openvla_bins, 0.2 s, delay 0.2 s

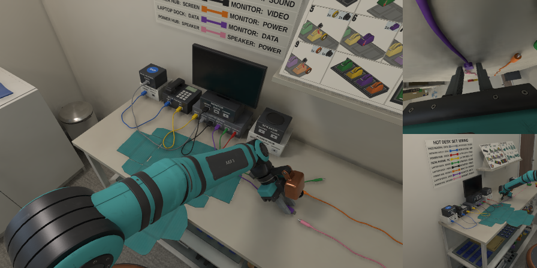R 294 245 765, 58 80 15, 63 -56 54, 27. Camera 1555, 3 -68 -73

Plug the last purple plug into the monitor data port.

128 128 128 128 128 128 0
